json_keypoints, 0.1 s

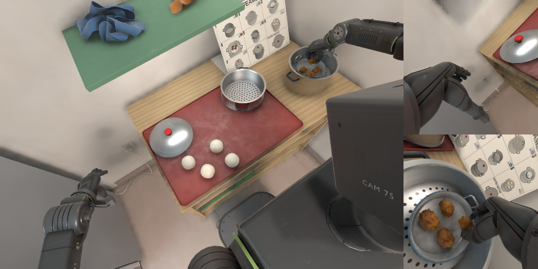R 498 -604 100, -12 -23 -97, 97 17 -16, 13, tips 13 22 104, 13 59 105, 6 37 57, -8 34 51, -18 34 46. L 449 405 208, 9 -1 -100, -99 14 -9, 81, tips 13 10 103, 18 -89 104, 3 -90 105, -11 -90 102, -24 -88 86. Base. Camera 133 146 793, 44 -15 -89, -53 -84 -13
{"right": {"points": [512.9, -576.1, 215.4, 482.2, -606.6, 102.2, 514.5, -601.0, 96.8], "thumb": [12.8, 22.0, 104.2], "index": [12.8, 58.6, 105.4], "middle": [5.7, 36.9, 57.0], "ring": [-8.4, 34.4, 51.2], "little": [-18.0, 34.0, 46.4]}, "left": {"points": [438.2, 406.2, 327.7, 399.1, 411.6, 203.7, 498.4, 397.7, 212.6], "thumb": [12.7, 10.3, 103.3], "index": [17.7, -89.0, 104.3], "middle": [3.3, -89.5, 105.2], "ring": [-10.5, -90.1, 102.1], "little": [-23.7, -87.9, 85.7]}, "base": [0.0, 0.0, 0.000]}

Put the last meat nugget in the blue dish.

{"right": {"points": [513.2, -575.5, 212.9, 489.1, -605.2, 98.7, 508.5, -601.8, 95.5], "thumb": [13.0, 26.1, 103.3], "index": [13.1, 55.1, 104.5], "middle": [5.7, 36.9, 56.9], "ring": [-8.5, 34.0, 51.3], "little": [-17.8, 33.6, 46.6]}, "left": {"points": [438.0, 406.4, 327.7, 399.1, 411.6, 203.6, 498.4, 397.7, 212.7]}, "base": [0.0, -0.1, 0.000]}
